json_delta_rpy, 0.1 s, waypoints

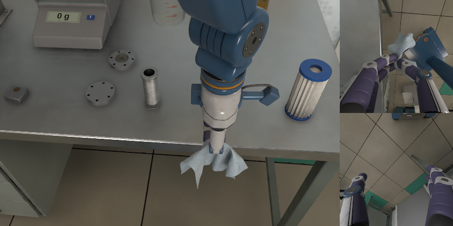R 659 -225 92, 0 0 -100, 0 100 0, 126, tips 0 -75 146, 12 74 147, -12 74 147. L 500 179 106, 1 1 -100, -69 -72 -2, 0, tips 0 8 146, 12 -6 147, -12 -5 147. Camera 252 -32 565, 38 52 -77, 78 -63 -4

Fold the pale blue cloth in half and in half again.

{"right": {"position": {"x": 0.9, "y": 0.3, "z": -0.3}, "rotation": {"roll": 0.0, "pitch": -0.1, "yaw": 0.0}}, "left": {"position": {"x": -2.3, "y": -5.0, "z": -0.2}, "rotation": {"roll": -0.6, "pitch": 0.0, "yaw": -0.5}, "thumb": {"thumb_x": 0.0, "thumb_y": -7.8, "thumb_z": -3.2}, "index": {"index_x": 0.0, "index_y": 5.1, "index_z": -2.1}, "middle": {"middle_x": 0.0, "middle_y": 6.2, "middle_z": -2.4}}}
